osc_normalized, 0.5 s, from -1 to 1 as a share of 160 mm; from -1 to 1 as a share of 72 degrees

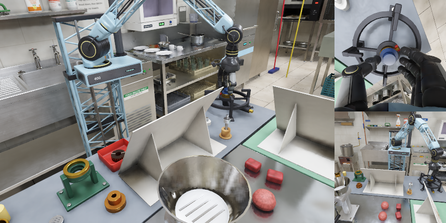R 634 489 127, -6 4 -100, -84 54 7, 49, tips 0 -37 176, 30 35 178, 0 35 178, -30 35 178. Camera 1333 -410 587, -72 50 -48, 59 80 -5

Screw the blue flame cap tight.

[0.048, 0.003, -0.023, -0.002, -0.002, 0.540, 0.69, 0.000, 0.090, 0.000, 0.000, -0.088, 0.001, 0.000, -0.078, 0.000, 0.000, -0.090, 0.001]
